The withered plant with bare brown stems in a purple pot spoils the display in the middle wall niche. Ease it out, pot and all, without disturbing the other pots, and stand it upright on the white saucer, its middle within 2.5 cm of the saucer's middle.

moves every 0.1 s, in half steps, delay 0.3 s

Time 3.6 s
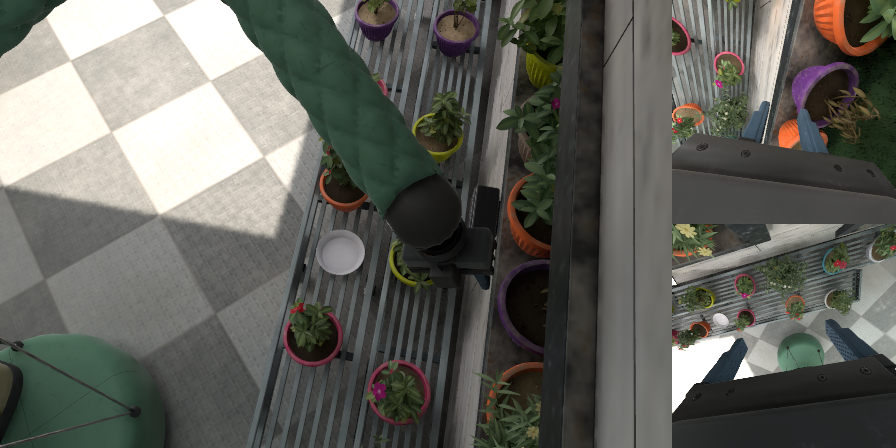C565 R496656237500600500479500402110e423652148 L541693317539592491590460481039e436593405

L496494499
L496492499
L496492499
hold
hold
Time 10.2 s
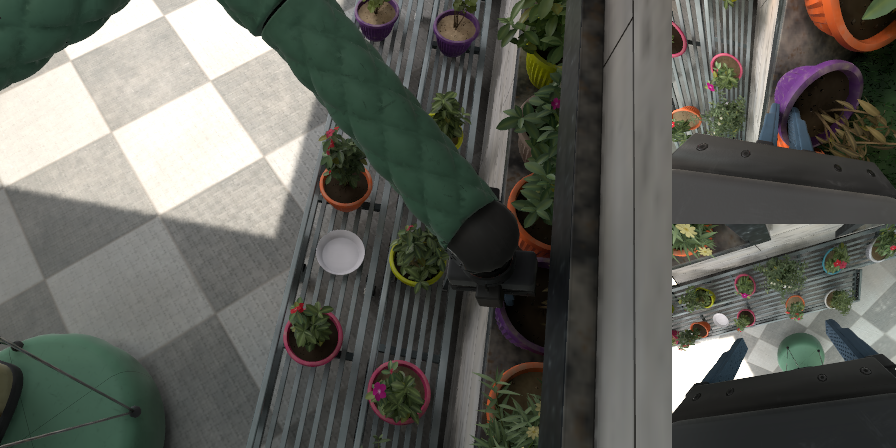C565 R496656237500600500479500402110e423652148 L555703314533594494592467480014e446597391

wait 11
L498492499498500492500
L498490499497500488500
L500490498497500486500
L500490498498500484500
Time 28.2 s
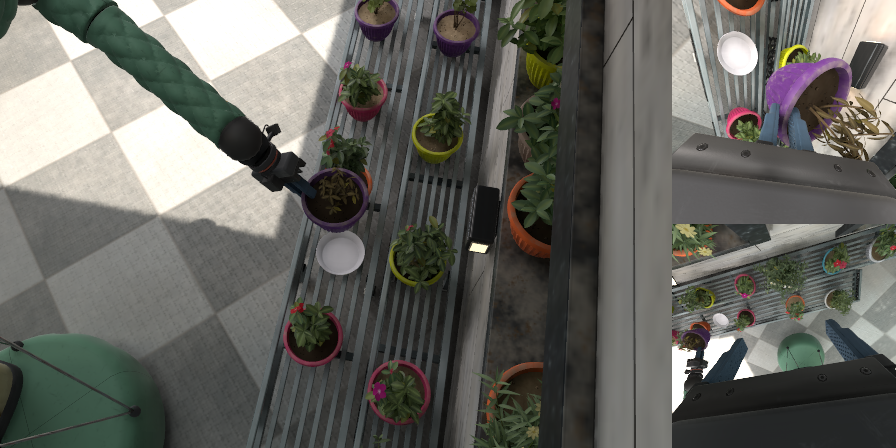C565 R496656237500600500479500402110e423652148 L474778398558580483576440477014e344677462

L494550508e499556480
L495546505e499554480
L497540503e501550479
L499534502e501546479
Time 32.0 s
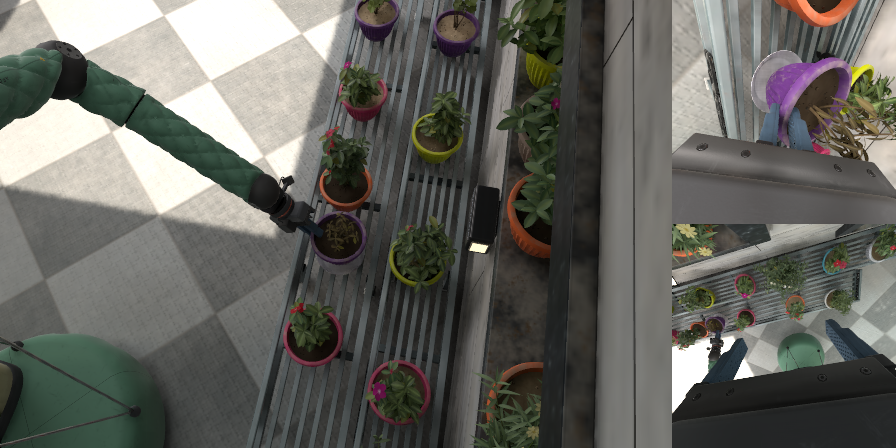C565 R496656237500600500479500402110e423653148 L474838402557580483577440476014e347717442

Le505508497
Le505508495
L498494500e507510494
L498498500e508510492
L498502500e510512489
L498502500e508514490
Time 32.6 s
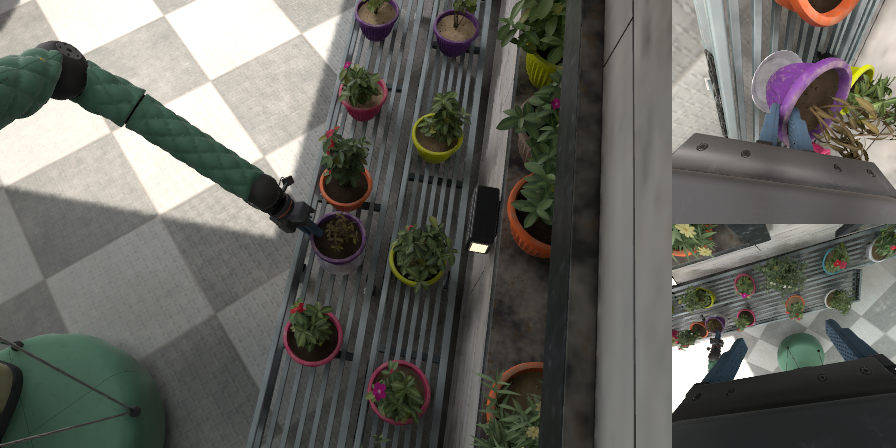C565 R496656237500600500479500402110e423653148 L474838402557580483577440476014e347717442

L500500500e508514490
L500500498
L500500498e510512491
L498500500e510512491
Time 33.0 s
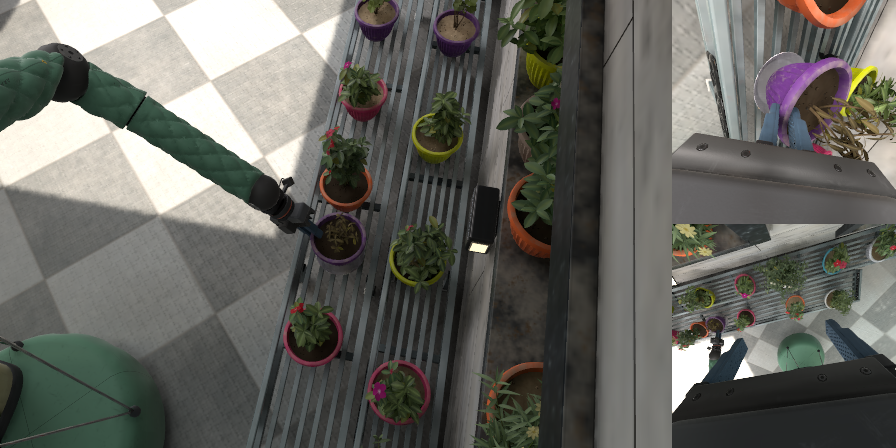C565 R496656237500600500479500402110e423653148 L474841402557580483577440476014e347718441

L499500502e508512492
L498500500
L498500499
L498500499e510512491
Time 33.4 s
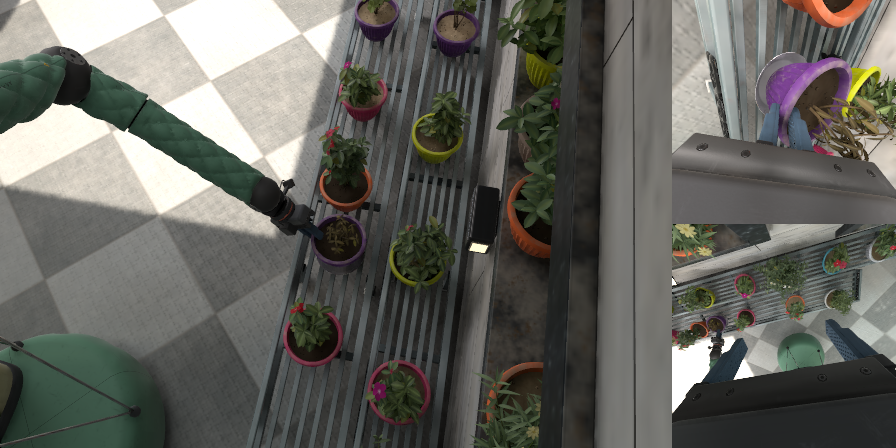C565 R496656237500600500479500402110e423653148 L474843402557580483577440476014e348719440

L498500499e510512491
L498498499e508512492
L498492500
hold
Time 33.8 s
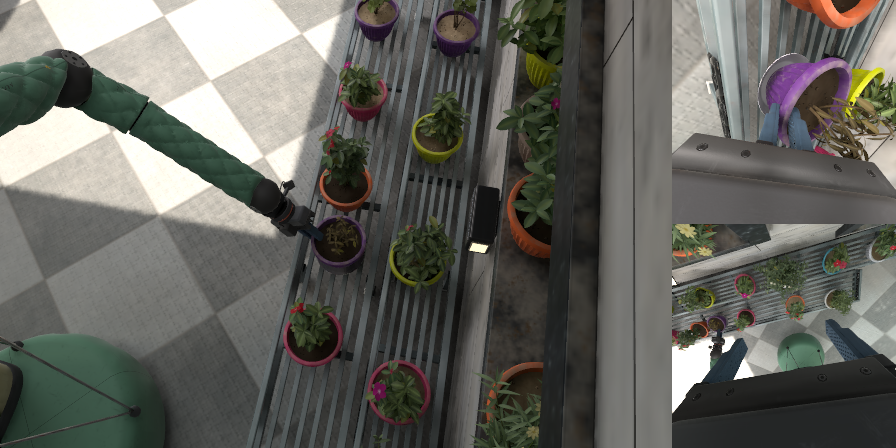C565 R496656237500600500479500402110e423653148 L474845402557580483576440476014e349720439

hold
hold
hold
hold
hold
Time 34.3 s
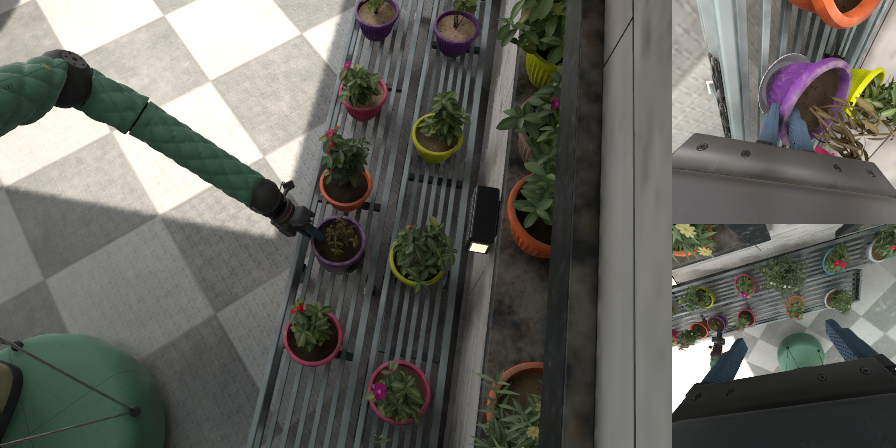C565 R496656237500600500479500402110e423653148 L474845402557580483576440476014e348720439

L500494500
hold
L500496498
hold
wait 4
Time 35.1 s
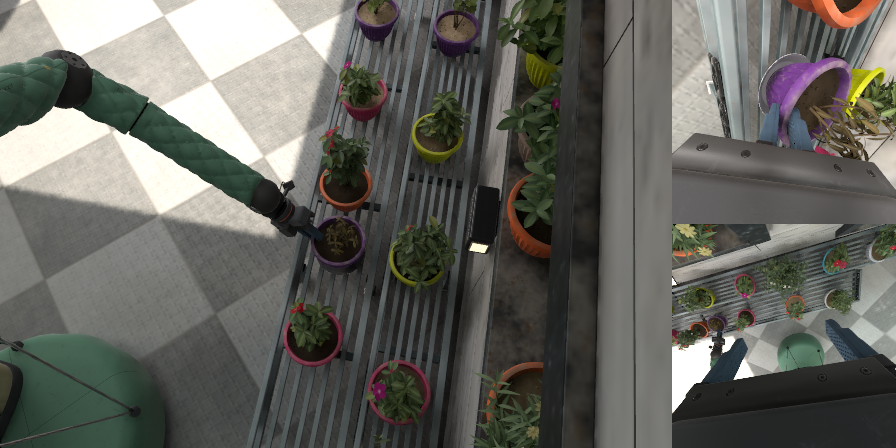C565 R496656237500600500479500402110e423653148 L474845402558580483576440476014e348721439

L498492500
hold
L498492499499500496500
hold
L498490500
hold
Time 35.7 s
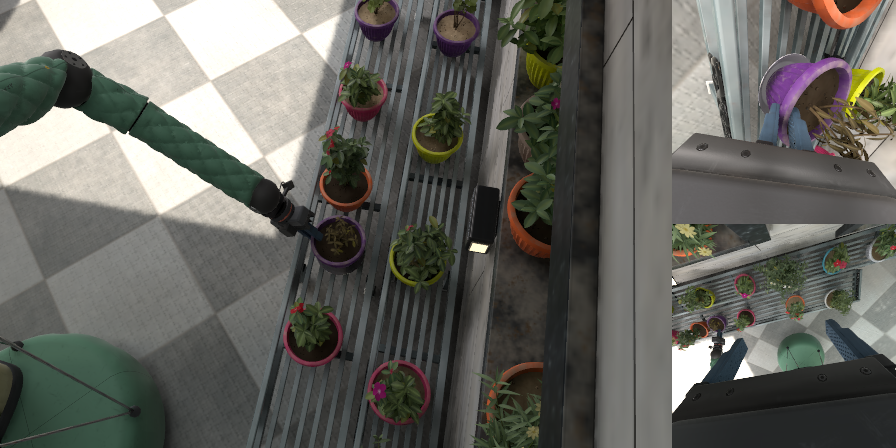C565 R496656237500600500479500402110e423653148 L474845402558580483576440476014e348721439

hold
hold
L500490498499500494507
hold
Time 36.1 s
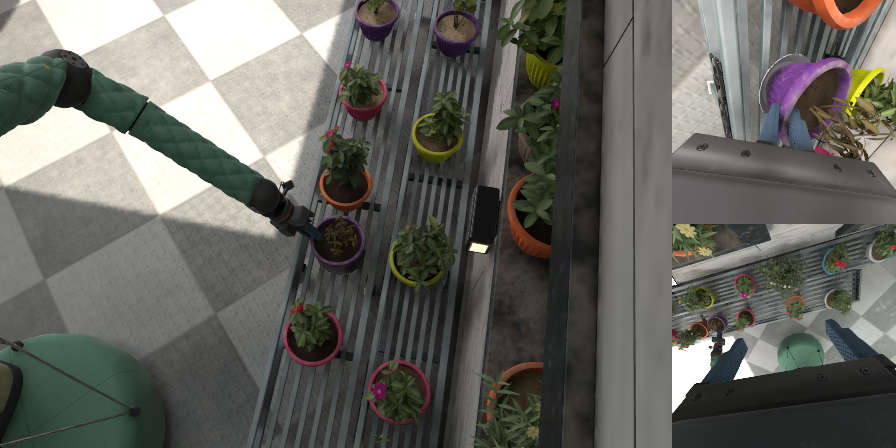C565 R496656237500600500479500402110e423653148 L474845402558580483576440476014e348720439

L500496498500500500515
L500496500500500500503
hold
hold
hold
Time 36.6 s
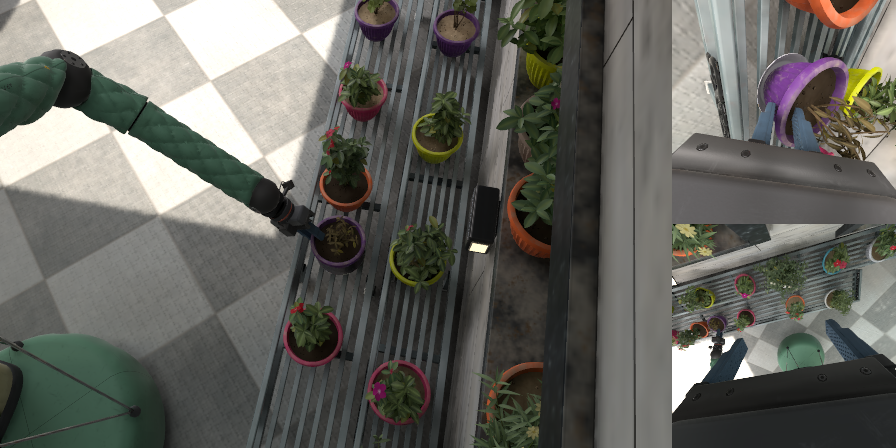C565 R496656237500600500479500402110e423653148 L474845402557580483576440476029e349720439

L498496499
L498496499500500500508
hold
hold
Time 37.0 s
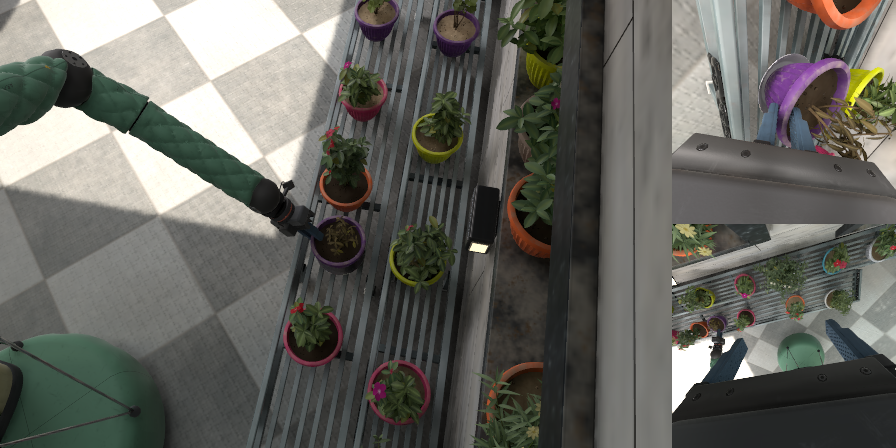C565 R496656237500600500479500402110e423653148 L474845402558580482576439477018e349720439

hold
L498496500502500500508
hold
L498496499500500500500
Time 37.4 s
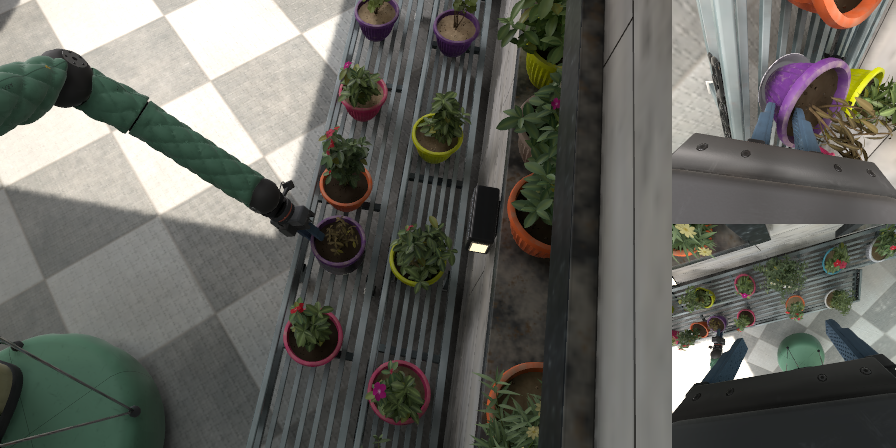C565 R496656237500600500479500402110e423653148 L474845402558580482576439477026e349720439

hold
hold
L500496498
hold
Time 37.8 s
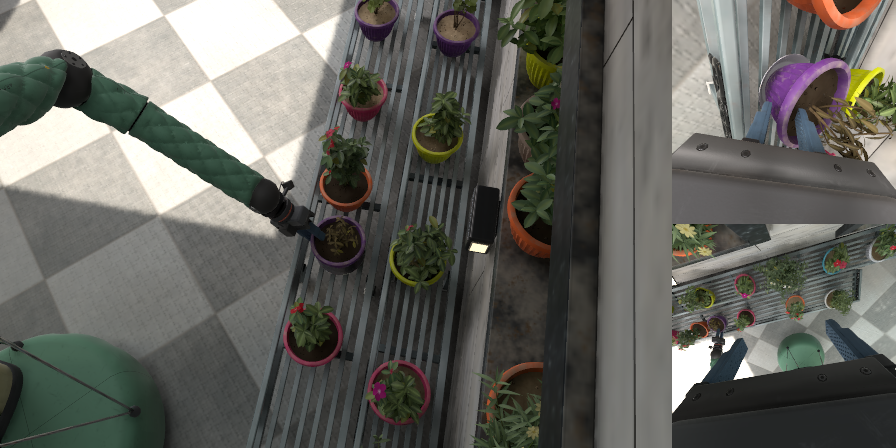C565 R496656237500600500479500402110e423653148 L474845402558580482576440476034e348720439

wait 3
L498496500
L492490502
L488482503502500501500
L484474504
L482468502500500500504
L477464505
L472460504500500500515
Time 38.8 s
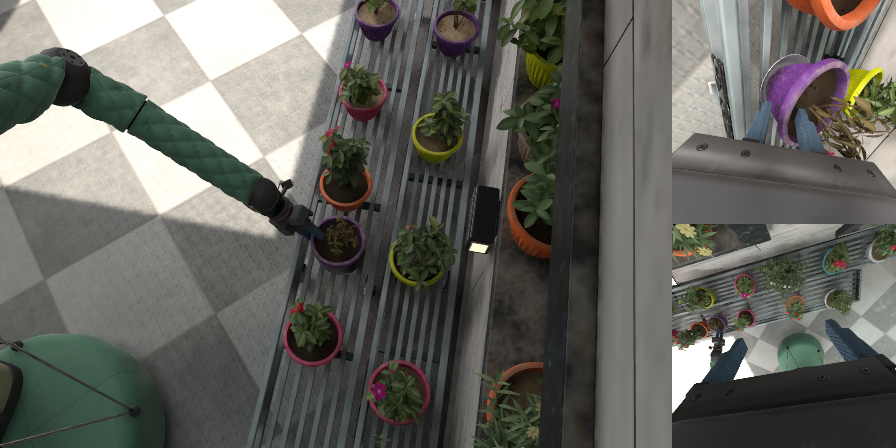C565 R496656237500600500479500402110e423653148 L473843402557580483577440476034e346719440

L467456508
L465450510500500500520
L462446511e471460527
L460442512500500498520
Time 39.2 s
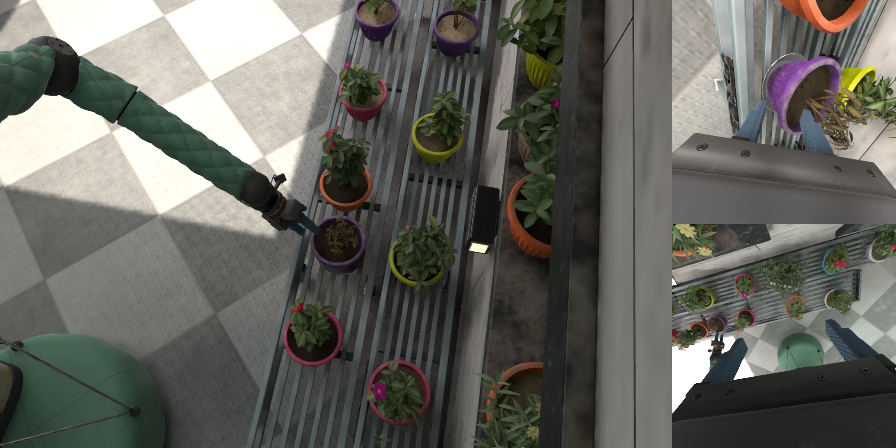C565 R496656237500600500479500402110e423653148 L468836404557580483577440476050e341713445

L460444512
L463446511500500500515
L469456507
L475460506500502500505
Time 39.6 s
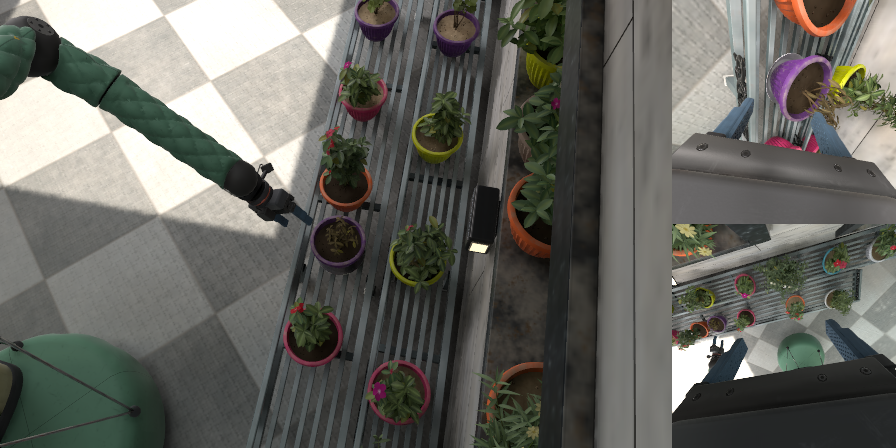C565 R496656237500600500479500402110e423653148 L460825406558580483576440476090e333704451

L480472503
L486476503
hold
hold
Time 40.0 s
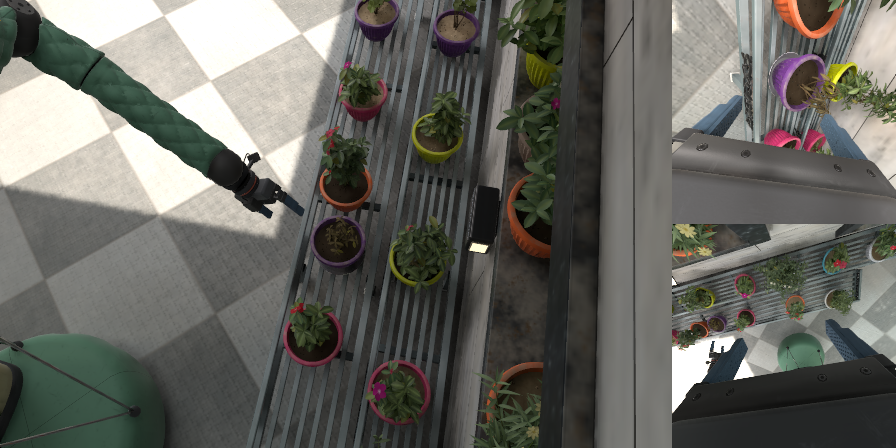C565 R496656237500600500479500402110e423653148 L454817408557580483576440475110e329696455

hold
hold
hold
hold
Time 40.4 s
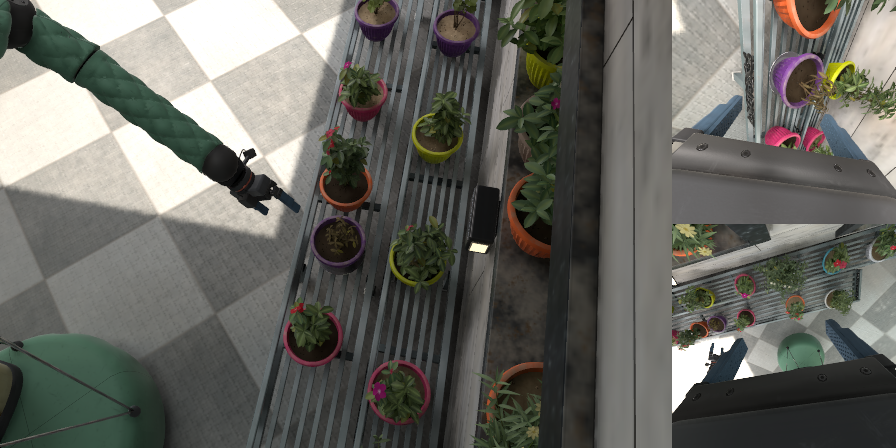C565 R496656237500600500479500402110e423653148 L453816408557580483576440475110e328694456

hold
hold
hold
hold
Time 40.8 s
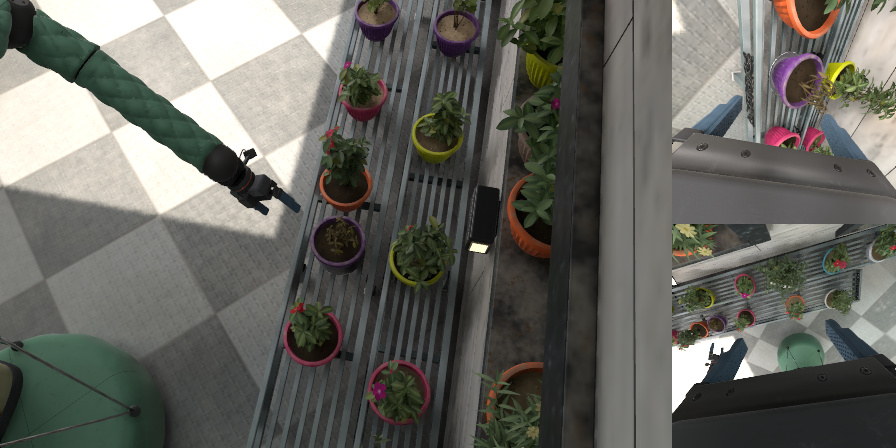C565 R496656237500600500479500402110e423653148 L453816408557580483576440475110e328694456

hold
hold
hold
hold
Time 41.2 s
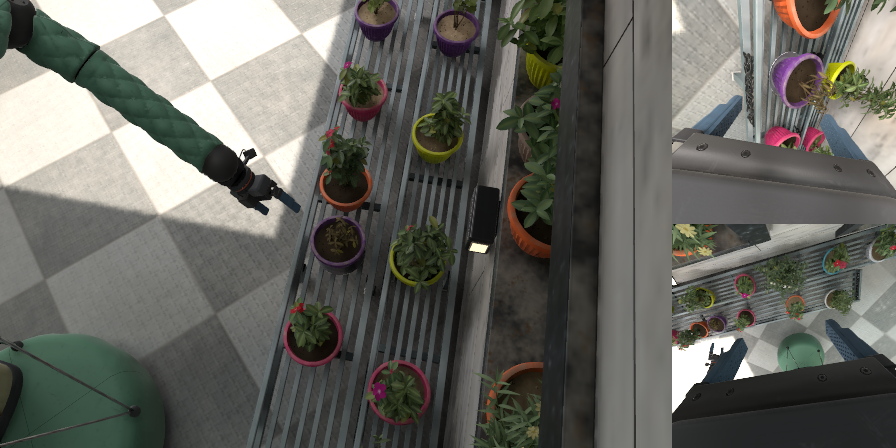C565 R496656237500600500479500402110e423653148 L453816408557580483576440475110e328694456

done
